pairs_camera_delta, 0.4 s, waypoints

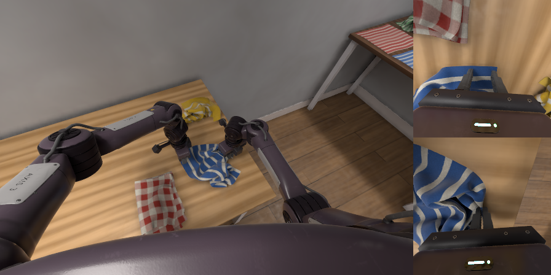R 104 79 850, 0 54 84, 84 -46 29, 4. L -107 84 838, 0 54 84, -42 -77 49, 42. Base. Head -6 57. Camera 1592, 0 -54 -84

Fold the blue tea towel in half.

R: position x=+1 y=+2 z=+2 rotation rx=-0.1 ry=+0.2 rz=-0.1 grip=+2 | L: position x=+0 y=+4 z=+6 rotation rx=+0.0 ry=-0.1 rz=-0.1 | base forward=+0 left=+0 turn_left=+0.0
